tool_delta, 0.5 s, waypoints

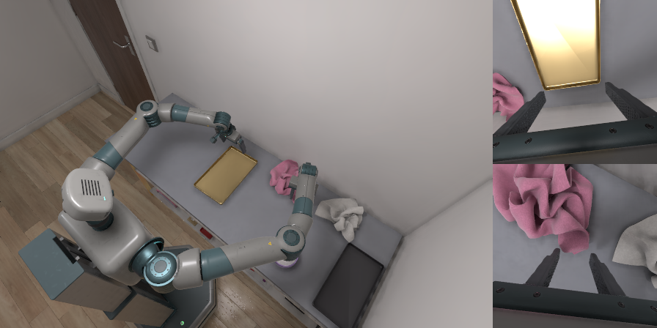R 251 1218 602, 0 100 0, 91 1 -41, 63. L -84 1126 885, 15 97 21, -81 0 59, 128. Base. Camera 1283, -1 83 56, 100 1 0

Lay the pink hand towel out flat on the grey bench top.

R498502558500501500499 L500500500 B500500500
